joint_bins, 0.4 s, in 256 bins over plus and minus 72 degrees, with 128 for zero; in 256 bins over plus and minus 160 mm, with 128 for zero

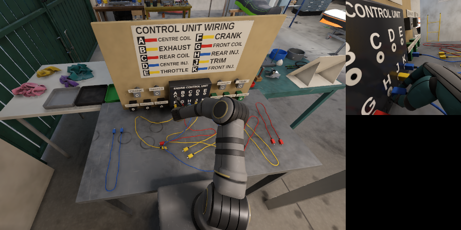R joints 22 57 37 97 60 -64 15, 634 -52 63, 78 0 -62, 0 -100 -1, 3, tips 12 28 104, 13 50 105, 6 38 53. Torso joints 587. Base. Head -8 49. Camera 16 148 707, 65 -9 -75, -14 -99 0

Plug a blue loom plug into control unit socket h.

127 129 128 125 129 128 127 0 129 135 124 130 121 124 128 128 128 128 128 128 128 128 128
